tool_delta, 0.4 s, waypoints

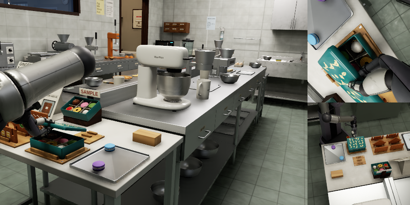R -359 332 918, 47 11 88, -2 99 -11, 0, tips 12 31 104, 17 43 106, 4 44 104, -11 43 102. Base. Camera 441, 1 25 97, 100 -4 0

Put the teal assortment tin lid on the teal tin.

R500524501505502511500t502516494i500491496m500498499r500499500 B500500501
